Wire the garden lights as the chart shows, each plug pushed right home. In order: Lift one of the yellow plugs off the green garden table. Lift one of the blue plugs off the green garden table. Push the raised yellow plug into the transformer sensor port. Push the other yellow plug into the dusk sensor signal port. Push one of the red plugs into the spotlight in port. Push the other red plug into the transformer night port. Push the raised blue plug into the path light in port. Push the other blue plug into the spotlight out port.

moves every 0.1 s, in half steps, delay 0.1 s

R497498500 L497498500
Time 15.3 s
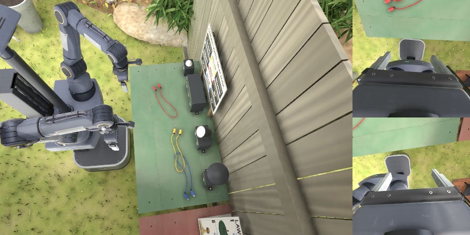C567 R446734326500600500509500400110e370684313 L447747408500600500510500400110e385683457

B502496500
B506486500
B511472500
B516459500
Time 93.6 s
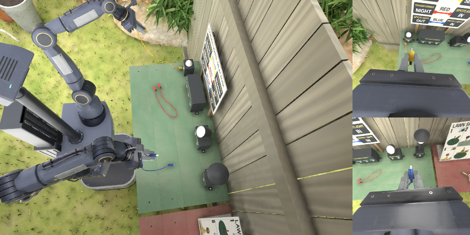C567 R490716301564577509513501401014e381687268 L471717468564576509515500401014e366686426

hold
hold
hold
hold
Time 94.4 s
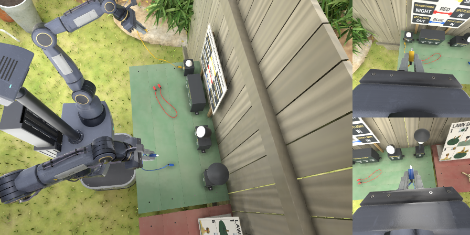C567 R490716301564577509513501401014e381687268 L471717468564576509515500401014e366686426

hold
hold
hold
hold
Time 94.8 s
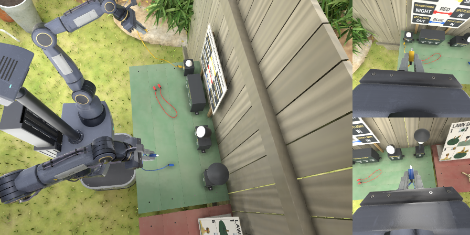C567 R490716301564577509513501401014e381687268 L471717468564576509515500401014e366686426

hold
hold
hold
hold
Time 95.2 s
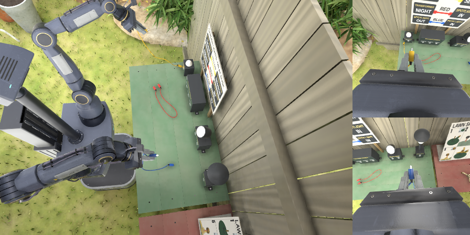C567 R490716301564577509513501401014e381687268 L471717468564576509515500401014e366686426

hold
hold
hold
hold
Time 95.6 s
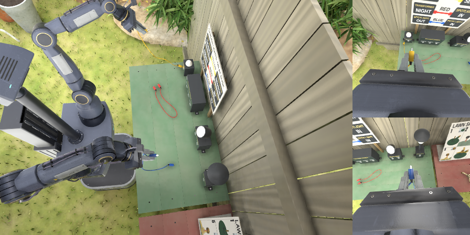C567 R490716301564577509513501401014e381687268 L471717468564576509515500401014e366686426

hold
hold
hold
hold
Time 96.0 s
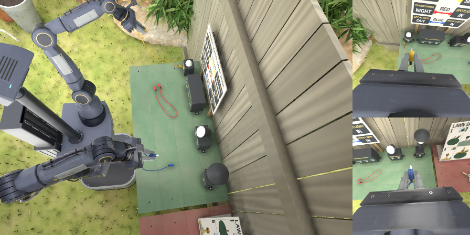C567 R490716301564577509513501401014e381687268 L471717468564576509515500401014e366686426

hold
hold
hold
hold
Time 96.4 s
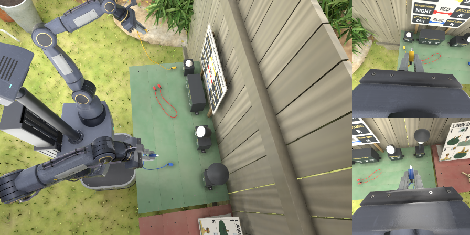C567 R490716301564577509513501401014e381687268 L471717468564576509515500401014e366686426

hold
hold
hold
hold
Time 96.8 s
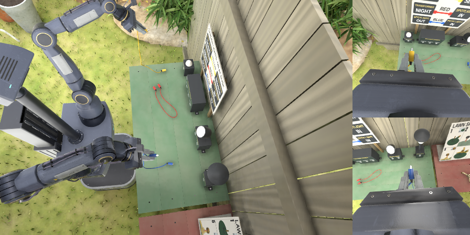C567 R490716301564577509513501401014e381687268 L471717468564576509515500401014e366686426

hold
hold
hold
R492514497499500502500 L492508501
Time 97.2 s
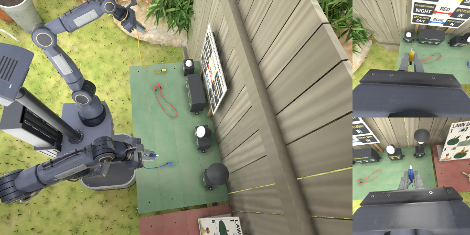C567 R490716301564577509513501401014e381687268 L471717468564576509515500401014e366686426

R486530492499500504500 L484518506500500503500
R480548491498500506500 L476530510499500504500
R479560488498500506500 L473538510498500506500
R486572482499500509500 L472544512498500506500
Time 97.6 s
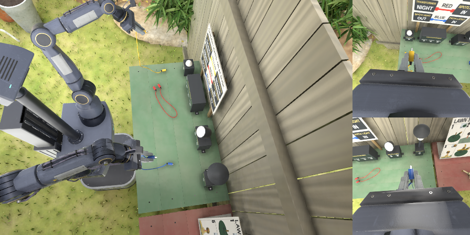C567 R487722300562578508513500401014e379687268 L468720469563577509515500401014e364687426

R492580477499500509500 L472550512500500507500
R497580476499500509500 L476554510500500507500
R501578474499500509500 L480556508500500507500
R509574470499500509500 L487554505500500507500
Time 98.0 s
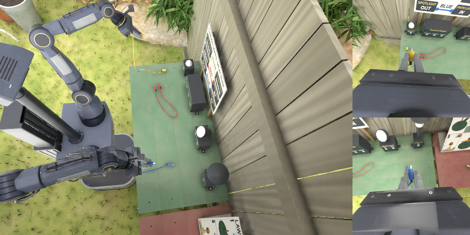C567 R486738296557582507513500401014e377687268 L463731472559580509515500401014e362687425

R517572463500498507500 L492554504
R524574459498498506500 L499558502498500506500
R528570464499498504500 L503560500498500506500
R530566472499500504500 L507560497500500507500
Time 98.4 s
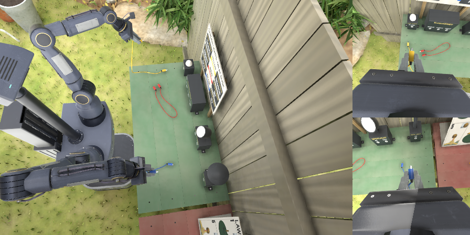C567 R489754288552585507514500401014e384685269 L461743473555583508515500401014e364687425

R531568478 L510562497501500506500
R539568486 L511560495499498504500
R546566491 L511558495499498504500
R551560494500500500500 L512554496500500503500
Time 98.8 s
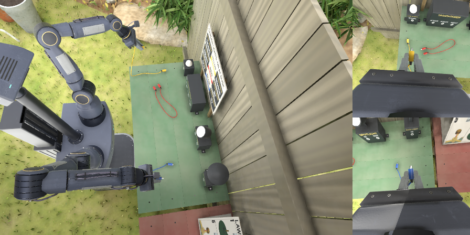C567 R496768284550586507514500401014e397684270 L463756472552585508515500401014e370685426

R552560495499500502500 L514554498
R554560497 L518554496500502500500
R554562499 L523552495499504502500
R558560502 L528550495499506502500
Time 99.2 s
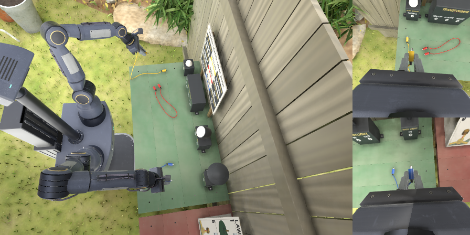C567 R506779283549587507514500401014e414686270 L466766472551586508515500401014e378684427

R559558503 L531548498500506500500
R561558504 L536546498500506500500
R558558504 L538542498500506500500
R556558508 L540542496500508500500
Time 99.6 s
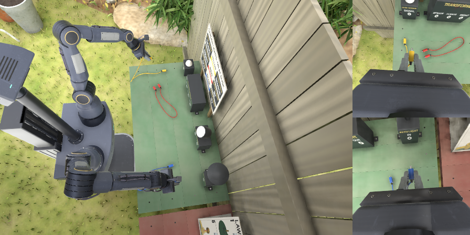C567 R519793284549587507514500401014e432692271 L472777471550586505511500401014e391685429

R559558510 L541544494500510500500
R558552512 L546540494500510500500
R561552511 L549540493500512500500
R555544509 L545534495501510498500
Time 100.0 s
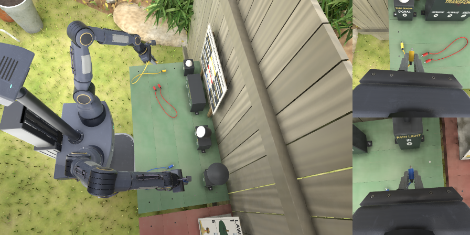C567 R533807286549587507514500401014e448702274 L483787470550587501504500400014e405688431

R549540507 L541530497501508498500
R535526505 L531518498500506500500
R525518506 L523512499500506500500
R512508504 L511504498
